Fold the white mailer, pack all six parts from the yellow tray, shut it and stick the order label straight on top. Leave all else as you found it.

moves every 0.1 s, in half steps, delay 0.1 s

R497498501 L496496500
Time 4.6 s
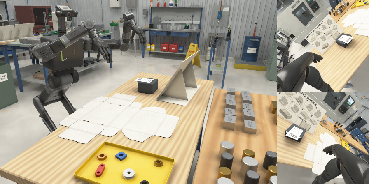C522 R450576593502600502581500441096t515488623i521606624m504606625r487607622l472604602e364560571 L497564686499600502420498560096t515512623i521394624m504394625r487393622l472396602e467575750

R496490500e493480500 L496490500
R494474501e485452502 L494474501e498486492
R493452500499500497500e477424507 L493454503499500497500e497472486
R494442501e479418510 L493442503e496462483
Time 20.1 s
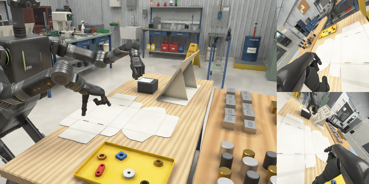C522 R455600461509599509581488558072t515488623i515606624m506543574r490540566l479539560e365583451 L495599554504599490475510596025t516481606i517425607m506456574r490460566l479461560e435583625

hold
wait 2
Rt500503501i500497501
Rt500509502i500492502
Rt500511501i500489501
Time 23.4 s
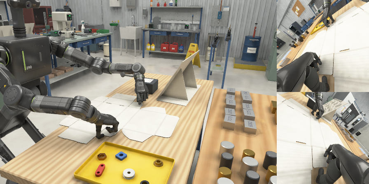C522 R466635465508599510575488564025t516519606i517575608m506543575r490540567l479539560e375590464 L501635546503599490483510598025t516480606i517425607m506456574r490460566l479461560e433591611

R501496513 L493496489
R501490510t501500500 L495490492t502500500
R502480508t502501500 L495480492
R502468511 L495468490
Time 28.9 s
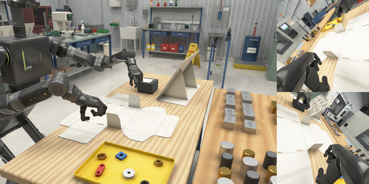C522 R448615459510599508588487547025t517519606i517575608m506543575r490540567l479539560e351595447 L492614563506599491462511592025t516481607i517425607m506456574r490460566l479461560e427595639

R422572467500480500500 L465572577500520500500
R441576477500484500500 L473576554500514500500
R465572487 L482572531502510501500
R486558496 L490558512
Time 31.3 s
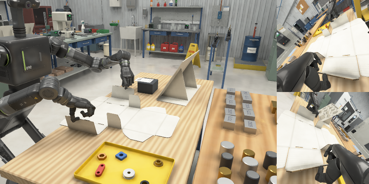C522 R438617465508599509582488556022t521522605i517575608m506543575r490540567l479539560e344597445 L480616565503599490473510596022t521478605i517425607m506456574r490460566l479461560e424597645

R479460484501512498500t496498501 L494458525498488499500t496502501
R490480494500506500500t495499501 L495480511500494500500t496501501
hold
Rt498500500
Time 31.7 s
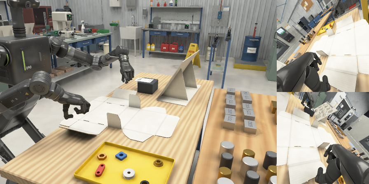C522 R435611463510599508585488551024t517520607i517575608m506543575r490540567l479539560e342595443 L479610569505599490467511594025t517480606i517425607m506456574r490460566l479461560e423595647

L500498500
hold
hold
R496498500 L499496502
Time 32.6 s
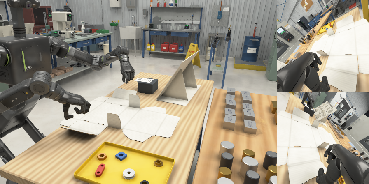C522 R435611462509599508585488551024t516520607i517575608m506543575r490540567l479539560e342595443 L480610569505599490466510594025t517481607i517425607m506456574r490460566l479461560e423595647

R473496539501506498500 L487488461503512499500t499506503i499494503
R449496581501510498500 L478480420507526500500t498511511i498489512
R433496606500514496500 L472482390507536500500t499513515i499485517
R435498603500514496500 L471496392509536501500t499516513i500484513
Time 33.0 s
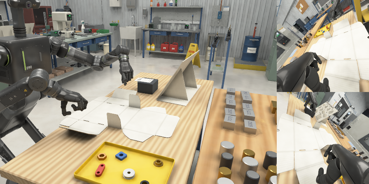C522 R428611475511599508588487546024t516520607i517575608m506543575r490540567l479539560e335598442 L477608557503600493480507598042t515491617i514413620m506456574r490460566l479461560e429593637

R442508610502514497500 L470514394509534501500t500517507i501486505
R454516613503514499500 L473526397507534500500t501513502
R468528617503514499500 L473538400507534500500t501507500i500494499
R478536616502514497500 L474546406507534500500t500504499
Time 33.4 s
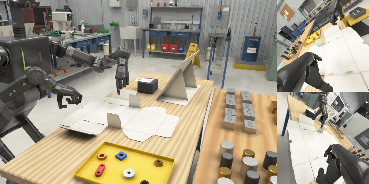C522 R419614496514599507592485537024t516520607i517575608m506543575r490540567l479539560e332604445 L472613537501600498504502600066t516508624i515398625m506456574r490460566l479461560e433592618

R484546615502512497500 L480558423506526499500
R486550607500512496500 L487566446503518499500
R489562592503510492500 L492566471
R494574570504508486500 L496556488
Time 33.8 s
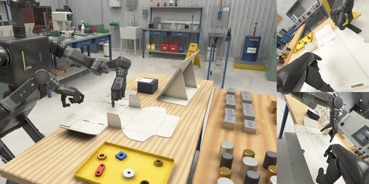C522 R417624517518598508594481529024t516520607i517575608m506543575r490540567l479539560e335616456 L469625526501600501518498598070t515511624i515396624m506456574r490460566l479461560e432593606

R497572538503504483500 L498542499
R499558516503502483500 L497530501
R499532502 L498520499
R501514498500500496500 L499522502
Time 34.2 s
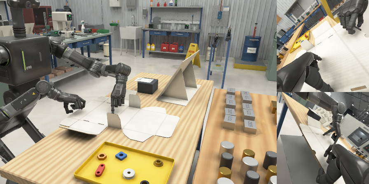C522 R417635522527596510592471526024t516520607i517575608m506543575r490540567l479539560e325623461 L469631525502600501517499598071t515512623i515396624m506456574r490460566l479461560e430596605

R509502496 L499522502
R518500495 L500522504502500501500t499497501
R516494494 Lt500496501
R510486495
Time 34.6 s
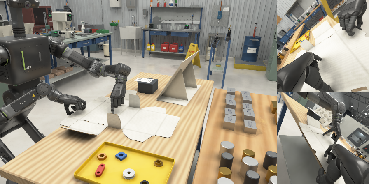C522 R419636522528596509592471526024t516520607i517575608m506543575r490540567l479539560e327622461 L469631525502600501518499598072t515513623i515396624m506456574r490460566l479461560e430596605

R509476496501500503500 Lt500496501
R514470497500500504500 Lt500495502
R518464495497500508500 Li501500500
R521460492497500512500t499501499 Lt500494502
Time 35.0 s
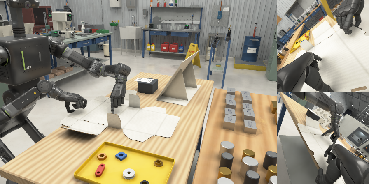C522 R420631521525596509593474526026t517518608i517575608m506543575r490540567l479539560e332621461 L469631525503600501517499598071t515512623i514396624m506456574r490460566l479461560e430596605

R527456491496500514500t499502498
R534454488496500514500
R540454490496500514500t499504497 Lt501494502i503501501
R544458487497500512500t498504497
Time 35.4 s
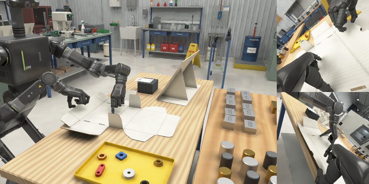C522 R424623519516599506595483527027t518517608i517575608m506543575r490540567l479539560e344616460 L469631525503600501517499599071t515512623i514395624m506456574r490460566l479461560e430596605

R546466487499500509500t497504497 Lt501494502
R547474485t498504497 Lt501493502
R548486483501500503500t498504498 Li504502501
R548494483499500502500t499503498
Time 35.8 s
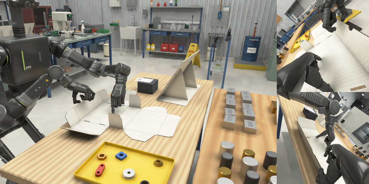C522 R432618516512599506595487527024t517520605i517575608m506543575r490540567l479539560e352611461 L469631525503600501517498599071t515511623i514395624m506456574r490460566l479461560e430596605

R548502483 Lt501495501i503502501
R547508482t499501499 Lt500492502i501508502m500500499r500500499l500500499
R544512483501500498500t499500500 Lt500490503i500510503m500500497r500500497l501500497
R538514484500500496500t499499500 Lt500492502i500508502
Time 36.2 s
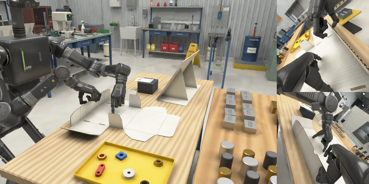C522 R441619513511599506595488527022t517522605i517575608m506543575r490540567l479539560e356610462 L469631525503600501517499599071t515512623i514395624m506456573r490460565l479461559e430596605

R532516487500500496500t500499500 Lt500494502i501506502m500500497r500500497l501500497
R526520488500500496500t500498501 Lt500495501i501504501m500500497r500500497l500499498
R521520490502500494500t501498501 Lt500496501i501503501r500499498
R516518494t501498501 Lm500500499r500499500l500499500
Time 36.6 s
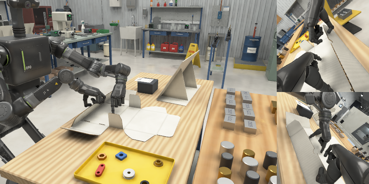C522 R446621511514599506595485527024t518520605i517575608m506543575r490540567l479539560e356610463 L469631525503600501517499598071t515512623i514396624m506456569r490460562l479460555e430596605

R512514496500500496500 Lt501496501i502502501m500500501l500500501
R508510498t501499501 Lt501497501m500500502r500500502l500500502
R500500500499500502500 Lm500500503
R492486505498500506500
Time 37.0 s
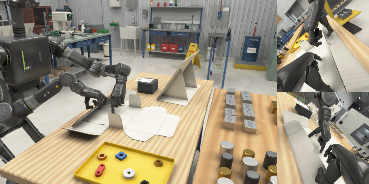C522 R448623510516599506595483527025t520519606i517575608m506543575r490540567l479539560e356611463 L469631525503600501517499598072t515512623i514395624m506456571r490459563l479460557e430596605

R479474510500500507500 Lt500497501r500500501l500500501
R470468514498500506500t499500500 Lm500500501
R459464517500500504500
R454464521t498500500 L497514505i501501501
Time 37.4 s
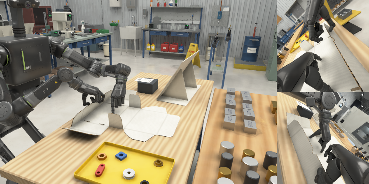C522 R442617512512599506595487527026t520518607i517575608m506543575r490540567l479539560e357609462 L469631525502600501517499599072t515512623i514396624m506456573r490459564l478460558e430596605

R446464522t498501499 L496476507
R442466520500502500500t498497500i499503499 L495430508e516470512
R444474495499512497500t496492507i498508506 L494390510r500500501
R447484469498526492500t497492508i499509508 L490380515t501500500m500500502r500500502l500500501
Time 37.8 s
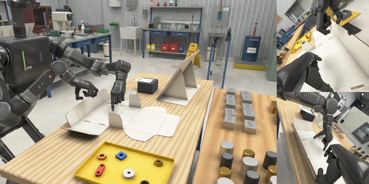C522 R432611515513599505596487524030t517516608i516578609m506543575r490540567l479539560e355609460 L469620526502600501517498598068t515510624i515398625m506456573r490459565l478460558e433591607

R451490450499534487500i499506507 L484400525498494499500
R453492447499536487500i500502503e445508475 L480422532497486498500t500501500m500500501
R457494449499536490500t500499502e448506477 L479454537495474497500i500498499l501501501
R458494450499536490500 L481476533492466497500
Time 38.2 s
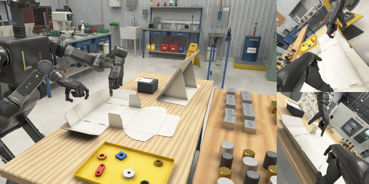C522 R425610504522598501598478501039t515510614i515584616m506543575r490540567l479539560e344611455 L465604531504600499509500600068t515511623i515398625m506456574r490459566l478461559e434588614

R458494450499536487500 L481490533492462497500
R458492447499536487500 L480494535490462496500
R457494449498534489500 L479498537492462495500
R460494451498532489500 L476502537492462495500
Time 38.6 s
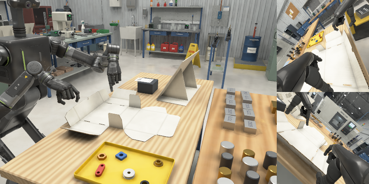C522 R418609494529595494593470478039t515510616i515584616m506543575r490540567l479539560e334612453 L462603537507600495483506598067t515511624i515400626m506456574r490459566l479461560e431594626

R473496468498522492500 L475504539490462496500
R489498488499510497500 L474504541490462496500
L475506543490462496500
L475506543492462495500
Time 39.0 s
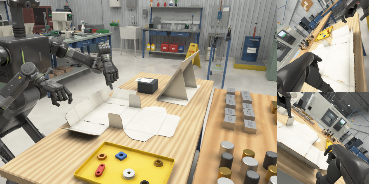C522 R416608489532594491589467469039t515510616i515584616m506543575r490540567l479539560e330613452 L457604544512599491458513590067t515511624i515400626m506456574r490459566l479461560e426599637

L474506541493462496500
L473504539493462496500
L475504539492462495500
L475504539492462495500
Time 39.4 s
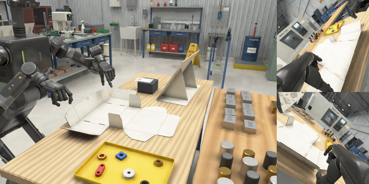C522 R416608489531594491589467469039t515510616i515584616m506543575r490540567l479539560e331613452 L453605551518598489437520575067t515511624i515400626m506456574r490459566l479461560e420602644

L474506541490460496500
L474506541490460496500
L475506539493462496500
L475506539493462496500
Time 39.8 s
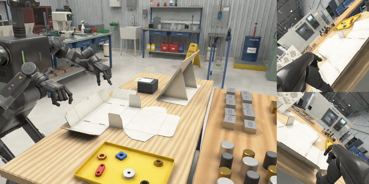C522 R416608489531594491589467469039t515510616i515584616m506543575r490540567l479539560e331613452 L449606558524596488420526554067t515511624i515400626m506456574r490459566l479461560e415606649

L475506539493462496500
L478504538493464496500
L485502524495476497500
hold
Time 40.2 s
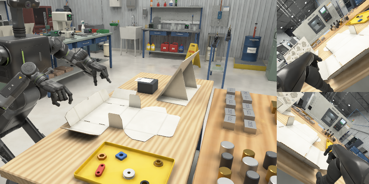C522 R416608489531594491589467469039t515510616i515584616m506543575r490540567l479539560e331613452 L446607565529595490411531533067t515511624i515400626m506456574r490459566l479461560e411610650

hold
hold
hold
hold
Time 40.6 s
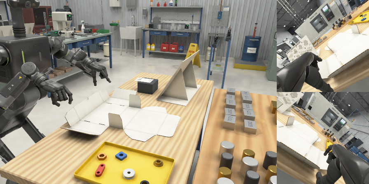C522 R416608489531594491589467469039t515510616i515584616m506543575r490540567l479539560e331613452 L446607565529595490411531533067t515511624i515400626m506456574r490459566l479461560e411610649

R501500498 L500500500
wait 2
R500500500 L500500500
hold
L500500500
hold
Li501495499m500500504r500501501
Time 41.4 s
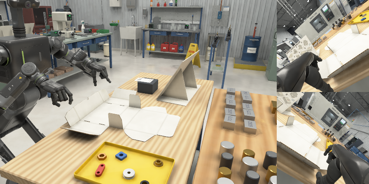C522 R416609489531594491589467469039t515510616i515584616m506543575r490540567l479539560e330613452 L446608565529595490411531533067t515511624i515400626m506456574r490459566l479461560e410610649

Lt500501500i503495499m499497521r500502512l500501504
Li505495499m498476542r498492537l500499525
Lt500501500i505498500m498445544r496454553l497476546
Lt500501500i503499500m499448527r496436540l492441539
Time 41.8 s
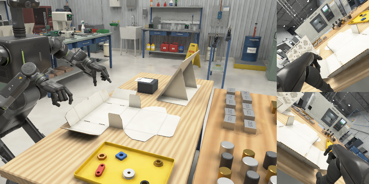C522 R416609489531594491589467469039t515510616i515584616m506543575r490540567l479539560e330613452 L446608565529595490411531533083t515511623i520395624m504433618r488450607l479460588e410610649

Lm500464508r499445515l493438515
Lm500484500r501474499l496462496
Lr501491498l500485493
Ll500495497
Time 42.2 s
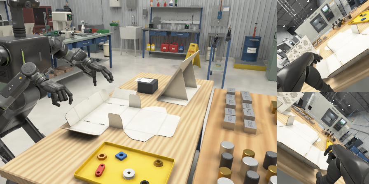C522 R416609489531594491589467469039t515510616i515584616m506543575r490540567l479539560e330613452 L446608565529595490411531533096t515512623i521394624m504395626r487395622l472398604e410610649

Rt500499500i500501501
Rt500495504i501506505m499501511r500499504l500499501
Rt501488507i503514508m498512532r499501525l501497513
Rt497483507i504516507m498541547r496527550l499509537
Rt499485503i505512502m499554537r497558548l495541546
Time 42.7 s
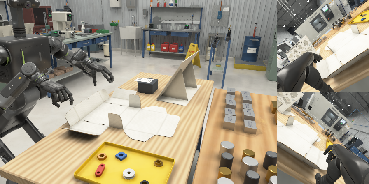C522 R416609489531594491589467469057t516501622i517596624m505549599r490538584l480536569e330613452 L446608565529595490411531533096t515512623i521394624m504394626r487394622l473398604e410610649

Rt503491500m500543516r499558527l491566526
Rt501496499i502502499m500522501r500540504l494550506
Rm500512499r501517498l498526494
Rm500508500r500508499l500508496
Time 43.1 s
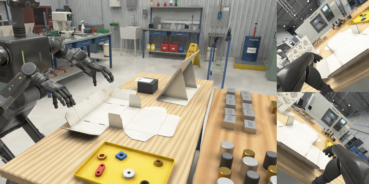C522 R416609489531594491589467469096t516488623i521601626m504600625r487602622l472598605e330613452 L446608565529595490411531533096t515512623i521394624m504394626r487394622l473398604e410610649

Rl500505497
Rr500501500
R500500500t500509502i501500500m500497500r500497500l500497502 L500500500t500493502i500502501m500502500r500503500l500503502
R499510497499498497500t500514502i500495500m500491500r500491500l500492504 L496510500499498497500t500487501i500508501m500508499r500508500l500508504
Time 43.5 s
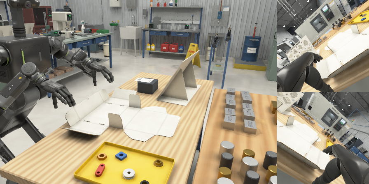C522 R416609489531594491589467469096t515490623i521601626m504606625r488606622l472602604e330613452 L446608565529595490411531533096t515511623i521395624m504395626r487394622l473399604e410610649

R500522496498496496500t500516501i500491500m500488500r500489500l500490505 L490522501498496496500t500485501i500511501m500511500r500512500l500510505
R502530494498496496500t500512500m500488500r500489500l500491504 L489530498498496496500t500489500i500512500m500512500r500512500l500510504
R503530495498498496500t500510500i500497498m500488500r500489500l500490502 L498530496498498496500t500490500i500511500m500512500r500512500l500510502e484508511
R508528495t500512500i500494499m500488500r500489500l500489501 L505528496t500488500i500511500m500512500r500512500l500512501
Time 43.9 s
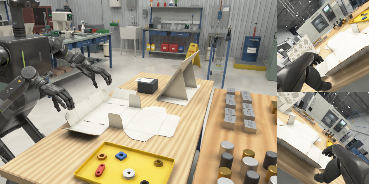C522 R416614488534594490589465472068t515507624i521591626m504590625r488592622l472589609e325614452 L445613565532594489411534530070t515494625i521410625m504409625r488410622l473412609e407613651

R509526496499500497500t500514500i500491500m500488500r500489500l500490500 L508526498499500497500t500487500i500512500m500512500r500512500l500511500
R509522496t500511500i500489500m500488500r500488500l500494499 L508522498499500497500t500489500i500511500m500512500r500512500l500510500
R508518495499500497500t500509500i500489500m500488500r500488500l500493499 L509520496t500491500i500512500m500512500r500512500l500510500
R508516495t500509500i500489500m500488500r500488500l500490500 L508516495t500491500i500512500m500512500r500512500l500509500
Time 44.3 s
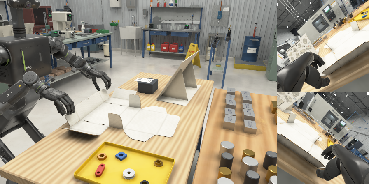C522 R418618487535593490589463472040t515522625i521579626m504575626r488577622l472577610e322615453 L447618564533594489411535530040t515480625i521425626m504425625r488425622l472427610e405614653

R507514497t500502500i500495500m500494500r500494500l500496500 L507514497499500497500t500497500i500506500m500505500r500505500l500504500
R506506499t500503500i500494500m500494500r500494500l500495500 L506508499t500496500i500506500m500505500r500505500l500505500
R506500499t500504500i500493500m500494500r500494500l500495500 Lt500495500i500506500m500505500r500505500l500506500
Rr500494500 L504496498i500506500m500505500r500505500
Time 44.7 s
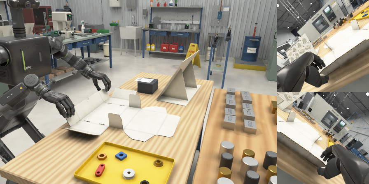C522 R419620487536593490588463472026t515527625i521570626m504565626r488567622l472569609e321616453 L448620564535593489412536530025t515474625i521434626m504433625r487434622l472434610e404614653

R504498498t500505500i500493500m500494500r500494500l500494500 Lt500494500i500506500m500505500r500505500l500506500
Rt500505500i500493500m500494500r500494500l500494500 Lt500494500i500506500m500505500r500505500l500506500
Rt500505500i500493500m500494500r500494500l500494500 Lt500494500i500506500m500505500r500505500l500506500
Rt500505500i500493500m500494500r500494500l501494500 Lt500494500i500506500m500505500r500506500l500507499
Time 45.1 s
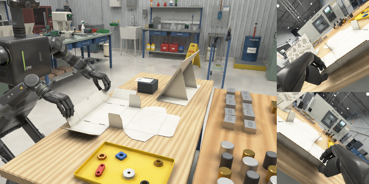C522 R420620487536593490588463472011t515533625i521561626m504558626r488559622l472561610e322616453 L448619563535593489412536530011t515467625i521442626m504440626r487440622l472442610e404614653

Rt500506500i500493500m500494500r500494500l501494500 Lt500494500i500507500m500505500r500506500
Rt500506499i500493499m500494499r500494500l500494500 Lt500494500i500506500m500506500r500506500
Rt500506499i500493499r500495499l500495500 Lt500494499m500506499r500505500l501501500
R503496499498494499500t501508497i500495498r500494499l500494500 L503498499503504499500t500497499i500504499m500503500r500504500
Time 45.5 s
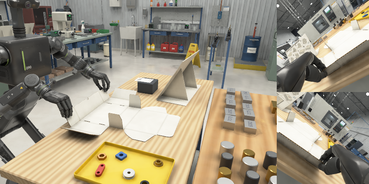C522 R420620487536593490588463472001t515537625i521553626m504553626r488552622l472554610e322616453 L448619563535593489412536530000t515462625i521447626m504446626r487447622l472447609e404614653

R508494498493482500500t502519493i499491496m500495497 L510496495507518497500t501488496i500508497m500501499r500506500l500504500
R513490494487470501500t503528487i499487493m500492495r500497500e491462466 L515492491510532495500t502477491i499513495m500503498l500504500
R517490496485464505500e494454461 L516490489513538494500t504469485i498518492m500506496
R517490496486462508500i499485494m501492496r500498500l500499499 L515490488515540495500t503471486
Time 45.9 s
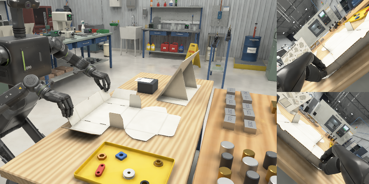C522 R421619486536593489592463489000t515540624i521553625m503552625r487549622l472550610e320610448 L450618562535593489420536547000t515459624i522447626m504447625r487453622l472451609e406609657

R517492499487462509500 L514490485515540498500i497520491
R517492499487462509500i499484493 L514492485515540498500m501507497
R518492502489462507500 L512492484514538497500i497520491
R517492503489462507500 L511494483514538497500
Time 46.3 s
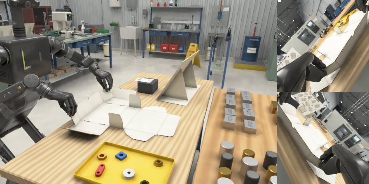C522 R423618486534594489593468517000t517539624i528551625m504552625r487547622l472549609e322602442 L452617560534593490436531570000t515459624i523447626m504447625r487453622l472451609e411601660

R516492505487462509500 L509494482514538500500
R514494504487462509500 L510494480514540500500
R516494505489462510500 L508494479513540499500
R516494505490462508500 L508494479514540497500
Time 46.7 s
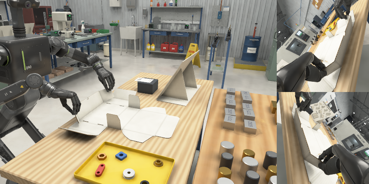C522 R425618486531595490587476542000t517539624i528551625m504552625r487547622l472549609e326596439 L454616557533594490457524587000t515459624i521447626m504446625r487453622l472451609e416595660

R515494507490462508500t502527487i492485492 L506496480514538497500
R514496509489462507500 L504496479514540497500
R515494510489462507500 L502496478513540499500
R514494511489462507500i499486494 L499498478513540499500
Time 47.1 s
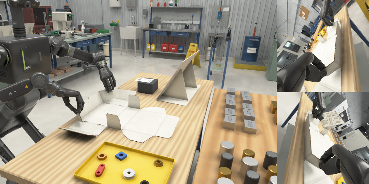C522 R427617487528595490574484565000t515540624i519552625m504552625r487547622l472549609e332592438 L455616553532594490483516597000t515459624i521447626m504447625r487453622l472451609e421591656

R513494513490462508500 L499498478513540499500
R512496515490460508500 L498498480514540500500
R510496514489460507500 L497500479514540500500
R509496515490462505500 L494500480513540499500t505473487
